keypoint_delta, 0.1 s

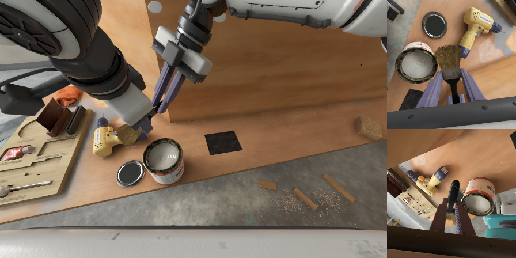R -96 242 277, -51 84 -19, 74 31 -60, 19. L -141 257 229, -10 93 35, -73 -31 61, 45. Base. Head 0 51. Camera 1365, 0 78 62, 100 0 0

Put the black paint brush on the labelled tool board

R500500500471487524530512476 L500500500507503494493497506 B500500500
